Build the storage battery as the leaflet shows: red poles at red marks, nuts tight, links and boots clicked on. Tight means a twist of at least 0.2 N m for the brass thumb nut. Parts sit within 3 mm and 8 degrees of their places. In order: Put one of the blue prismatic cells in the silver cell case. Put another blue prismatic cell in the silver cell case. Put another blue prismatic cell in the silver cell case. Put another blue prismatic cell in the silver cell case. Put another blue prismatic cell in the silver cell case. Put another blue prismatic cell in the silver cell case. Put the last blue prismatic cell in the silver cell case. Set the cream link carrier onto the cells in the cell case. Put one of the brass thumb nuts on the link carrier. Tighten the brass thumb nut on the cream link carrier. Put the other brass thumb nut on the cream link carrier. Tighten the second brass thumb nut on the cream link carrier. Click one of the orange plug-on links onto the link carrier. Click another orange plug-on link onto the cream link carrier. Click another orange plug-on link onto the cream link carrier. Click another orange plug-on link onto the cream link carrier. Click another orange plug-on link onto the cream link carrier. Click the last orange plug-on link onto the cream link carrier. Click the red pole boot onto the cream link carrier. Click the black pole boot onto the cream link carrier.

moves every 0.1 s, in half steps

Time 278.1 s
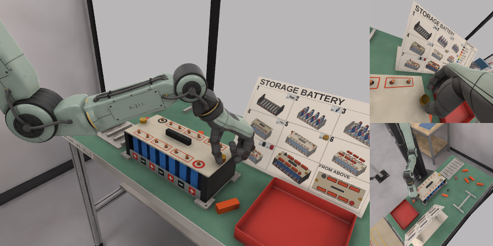C530 R533608393500600499598500520035t510525649i531580650m508580650r487548579e420568373

R472500557
R462498540t511511499
R460500501
R467500467t500501500
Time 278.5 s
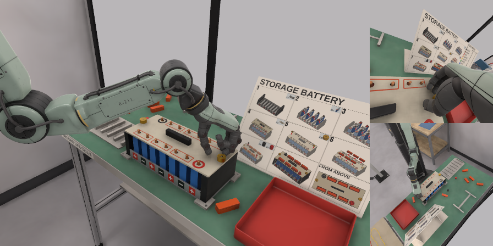C530 R525608398501600500598499520028t521534648i531580650m508581650r487548579e413569374

R489500442
R508502429
R524504438t499499500m498488497
R533504456m500492497
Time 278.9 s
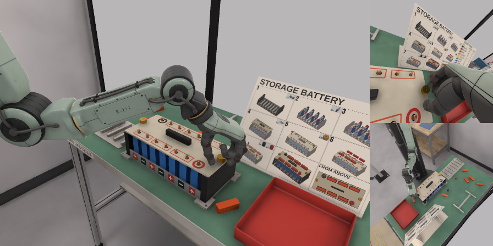C530 R527608388501600500598499520032t520533649i532586651m508581650r487548579e413569372

R523500478i498492499m500499500
Ri500498500
Rm500502501
Ri500501500m500501500
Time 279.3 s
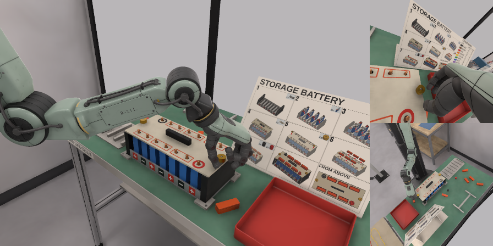C530 R530608385500600500598500520028t519532649i531579650m508580650r487548579e416569371

Ri500501500
hold
R495502515
R488504545
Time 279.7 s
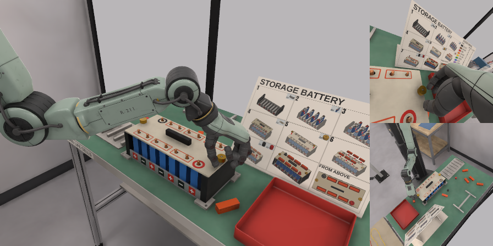C530 R529608387500600500598500520029t519532649i531580650m508580650r487548579e416569371

R488504550
R493502525
hold
hold
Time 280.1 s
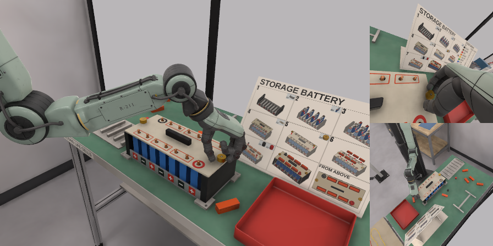C530 R528609393501600500598499520029t519532649i531580650m508580650r487548579e414569373

hold
hold
R502500501500474500500m500501500
R502500501500446500500
